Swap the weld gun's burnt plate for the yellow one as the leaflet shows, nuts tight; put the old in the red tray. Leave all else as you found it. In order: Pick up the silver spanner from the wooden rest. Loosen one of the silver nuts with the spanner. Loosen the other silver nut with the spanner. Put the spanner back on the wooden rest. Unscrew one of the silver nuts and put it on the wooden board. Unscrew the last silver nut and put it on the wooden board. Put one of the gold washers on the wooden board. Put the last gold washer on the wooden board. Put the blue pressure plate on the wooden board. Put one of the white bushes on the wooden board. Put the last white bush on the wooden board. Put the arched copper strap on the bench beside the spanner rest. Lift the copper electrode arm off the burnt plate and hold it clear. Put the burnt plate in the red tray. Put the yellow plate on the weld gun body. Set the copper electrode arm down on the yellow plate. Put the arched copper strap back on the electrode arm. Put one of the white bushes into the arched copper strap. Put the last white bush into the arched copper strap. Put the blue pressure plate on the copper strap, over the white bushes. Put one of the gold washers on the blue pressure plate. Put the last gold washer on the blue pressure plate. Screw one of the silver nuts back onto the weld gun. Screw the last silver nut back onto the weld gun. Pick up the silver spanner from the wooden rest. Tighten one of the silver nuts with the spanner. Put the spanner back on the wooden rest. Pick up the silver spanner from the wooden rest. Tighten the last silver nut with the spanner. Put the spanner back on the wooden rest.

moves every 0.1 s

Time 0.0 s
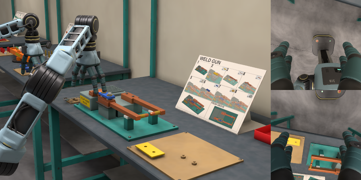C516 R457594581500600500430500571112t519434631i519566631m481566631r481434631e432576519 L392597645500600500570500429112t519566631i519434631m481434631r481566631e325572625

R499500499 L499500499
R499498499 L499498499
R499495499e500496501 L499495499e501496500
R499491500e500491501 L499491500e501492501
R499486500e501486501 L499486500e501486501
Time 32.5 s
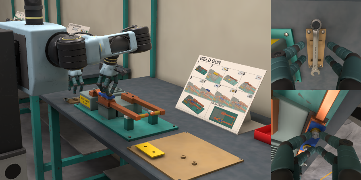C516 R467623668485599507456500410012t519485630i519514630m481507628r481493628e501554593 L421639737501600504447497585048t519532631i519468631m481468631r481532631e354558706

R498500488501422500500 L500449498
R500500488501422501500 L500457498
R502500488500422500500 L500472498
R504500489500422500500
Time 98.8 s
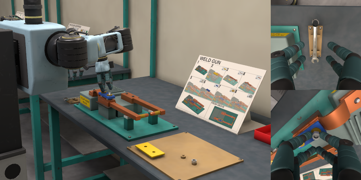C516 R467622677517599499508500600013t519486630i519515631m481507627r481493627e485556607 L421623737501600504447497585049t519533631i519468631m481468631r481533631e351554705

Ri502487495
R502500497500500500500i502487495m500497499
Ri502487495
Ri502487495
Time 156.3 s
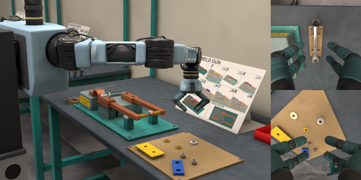C516 R551621595500599484600500499031t519476609i519524609m481524609r481476609e517555536 L421623736501600504447497585049t519533631i519468631m481468631r481533631e351555705

R444474549499489500500
R439487553499489501500
R438494555500489501500
R437498555500488501500
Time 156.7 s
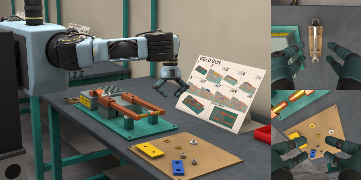C516 R533615612503598483599499512031t519476609i519524609m481524609r481476609e517552546 L421623737501600504447497585049t519533631i519468631m481468631r481533631e351555705

R437500555500488501500
R437500555501488501500e492497556
R437500555501488501500
R437500555501488500500
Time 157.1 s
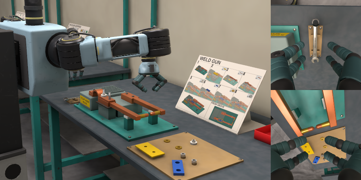C516 R513615631505598483597500525031t519476609i519524609m481524609r481476609e515551564 L421623737501600504447497585049t519533631i519468631m481468631r481533631e351555705

R437500555501488500500
R437500555501488501500
R437499555501488501500
R437499554501488501500
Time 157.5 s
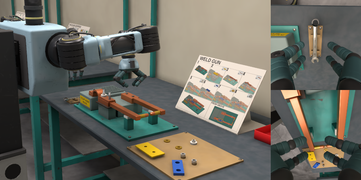C516 R493615650507598483593500538031t519476609i519524609m481524609r481476609e507551585 L421623737501600504447497585049t519533631i519468631m481468631r481533631e351555705

R438500554501489500500
R441503551501489500500
R446508545502490500500
R460516533502492500500
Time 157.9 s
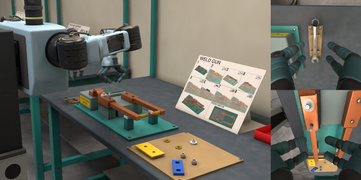C516 R473616667508598484587501549031t519476609i519524609m481524609r481476609e491554603 L421623737501600504447497585049t519533631i519468631m481468631r481533631e351555705

R474523521502495500500
R487527511
R494527504
R498519501
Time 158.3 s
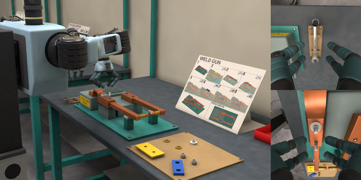C516 R467624673509598485585500553031t519476609i519524609m481524609r481476609e483559608 L421623737501600504447497585049t519533631i519468631m481468631r481533631e351555705

R499510499
hold
hold
hold
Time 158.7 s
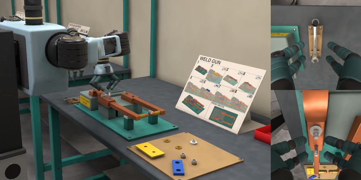C516 R466626673509599486585500553031t519476609i519524609m481524609r481476609e482560608 L421623737501600504447497585049t519533631i519468631m481468631r481533631e351555705

hold
hold
R500499498
hold
R500499497
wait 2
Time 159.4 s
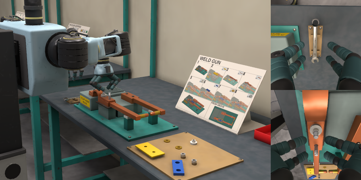C516 R467626673509599486585500553031t519476609i519524609m481524609r481476609e483560608 L421623737501600504447497585049t519533631i519468631m481468631r481533631e351555705

hold
R500507499
R500514499500499500500
R500518499
R500517499t500505500i500495500m500495500r500505500
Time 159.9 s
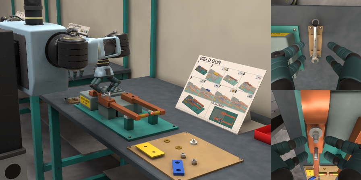C516 R467630673509598485585500553031t519476609i519524609m481524609r481476609e482562608 L421623737501600504447497585049t519533631i519468631m481468631r481533631e351555705

R500511498
R500505498t500505500i500495500m500495500r500505500
Rt500505500i500495500m500495500r500505500
Rt500505500i500495500m500495500r500505500
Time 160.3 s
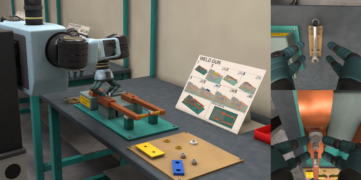C516 R467633673509599485584500554020t519482609i519519609m481518609r481482609e482563608 L421623737501600504447497585049t519533631i519468631m481468631r481533631e351555705

Rt500499500i500499500m500495500r500505500
Rt500498500i500501500m500495500r500505500
Rt500498500m500495500r500505500
Rm500495500r500505500
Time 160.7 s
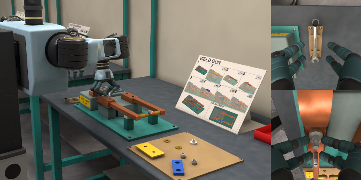C516 R467633673509599486584500554020t519482609i519518609m481513609r481487609e482563608 L421623737501600504447497585049t519533631i519468631m481468631r481533631e351555705

Rm500495500r500505500
Rm500495500r500505500
Rm500495500r500505500
Ri500499500m500499500r500501500
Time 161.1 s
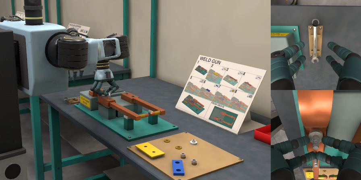C516 R467633673509599486584500554020t519482609i519518609m481507609r481493609e482563608 L421623737501600504447497585049t519533631i519468631m481468631r481533631e351555705

Rt500502499i500496498m500498498r500502498
Rt500503498m500498497r500502497
R500496498i500496498m500497497r500503497
R500492498t500503499i500496498m500497498r500503498
R500483498
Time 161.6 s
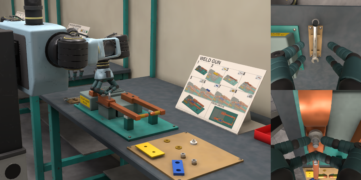C516 R467631673509599486584500554017t519483608i519516608m481506608r481494608e482563608 L421623737501600504447497585049t519533631i519468631m481468631r481533631e351555705

R500476498
R500471498
R502469496
R514472486500502500500
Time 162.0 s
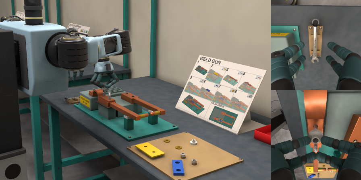C516 R467622673509599486584500554017t519483608i519516608m481506608r481494608e483558608 L421623737501600504447497585049t519533631i519468631m481468631r481533631e351555705

R529477474500504500500i500495498m500497498r500503498
R545486461499507500500t500504498i500494497m500496497r500504497
R555493453499510500500i500493497m500495497r500505497
R560497449499512500500t500505497i500492496m500494496r500506496
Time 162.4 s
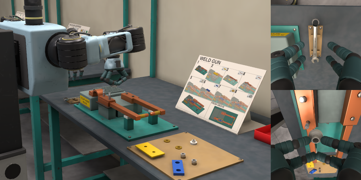C516 R481618661508599485588499547017t519483609i519516609m481506608r481494608e496554598 L421623737501600504447497585049t519533631i519468631m481468631r481533631e351555705

R561499447499514500500t500506497i500491495m500493496r500507496
R561499447499514500500t500506496i500490494m500493495r500507495
R561500447499515500500
R562500447499514500500t500507496i500490493e526497446
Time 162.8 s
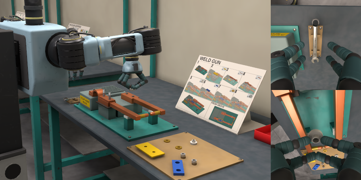C516 R501617644506599484595499532017t519484608i519516609m481506608r481495608e510553580 L421623737501600504447497585049t519533631i519468631m481468631r481533631e351555705

R562501446499514500500e521497447 L501498497
R562500446499514500500e516496450 L506493491500501500500
R562501446499515500500 L512488483500505500500
R562500447499515500500 L522485469500519501500
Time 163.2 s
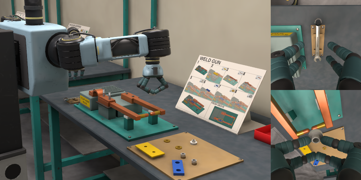C516 R522618627503599483599500516017t519484608i519516609m481506608r481495608e516552562 L424621734501600504450497586049t519533631i519468631m481468631r481533631e351554705

R561501447499514500500 L531486457499534501500
R560507448500514500500 L537490450499549501500
R557517451500513500500 L538495447498557501500
R546536460500511499500 L538498447498560501500
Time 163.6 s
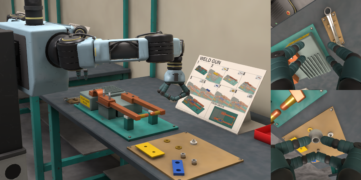C516 R541621611499599483600501500017t519484608i519516609m481506608r481495608e518554549 L436618718501600502502498600049t519533631i519468631m481468631r481533631e358552707

R533553471499508499500 L538500447499562501500
R518567483 L538500447499562501500e542492506
R508571492 L538500449499560501500e545492504
R502563497 L534501453499551501500e545491501
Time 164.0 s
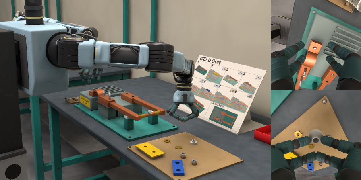C516 R548642605498598482600501495016t519484608i519516609m481506608r481495608e518561548 L448618701500600501566499575049t519533631i519468631m481468631r481533631e371550709

R499552498 L529502459499539501500
R498538499 L523503466499524500500
R498527500 L517504474499513499500
R497516500 L510503484
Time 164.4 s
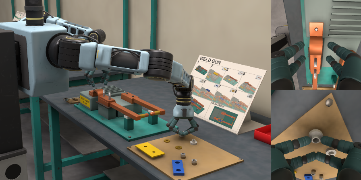C516 R548655605499598482600500495016t519484608i519516609m481506608r481495608e517568552 L456620690500600500584500554049t519533631i519468631m481468631r481533631e383548709

R498508500t500505498i500491494m500494496r500506496 L505502492
Rt500503499i500494496m500496498r500504498 L501500497500500500500
Rm500497498r500503498
R499499500m500497498r500503498
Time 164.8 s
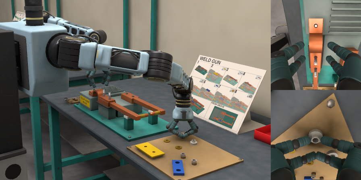C516 R548656605499598482600500495017t519483609i519516609m481506608r481494608e517569552 L457620689500600500585500553049t519533631i519468631m481468631r481533631e385548709

Ri500495497
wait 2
R498499501 L498500500
L498500501
hold
